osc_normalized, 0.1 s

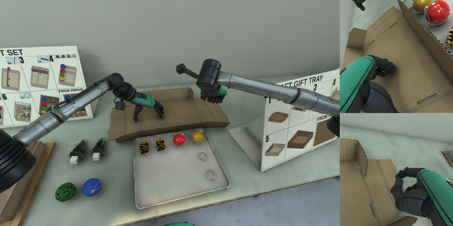R 515 -279 99, 1 0 -100, 62 -79 1, 0, tips 33 78 94, 29 110 121, 5 41 64, -10 38 59, -22 38 54. L 573 -43 16, 0 -2 -100, -1 100 -2, 96, tips 15 8 123, 21 -103 125, 4 -104 125, -12 -104 122, -28 -101 104. Base. Head -14 38. Camera 142 -20 483, 67 -19 -72, -24 -97 3

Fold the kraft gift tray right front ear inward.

[-0.100, -0.003, 0.002, 0.001, -0.001, 0.017, 1.00, 0.000, 0.000, 0.000, 0.000, 0.000, 0.000, 0.000, 0.000, 0.000, 0.000, 0.000, 0.000, 0.000, 0.000, 0.000, 0.000, 0.000, 0.000, 0.000, 0.000, 0.000, -0.95, 0.000, 0.000, 0.000, 0.000, 0.000, 0.000, 0.000, 0.000, 0.000, 0.000, 0.000, 0.000, 0.000, 0.000, 0.000, 0.000, 0.000, 0.000, 0.000, 0.000]
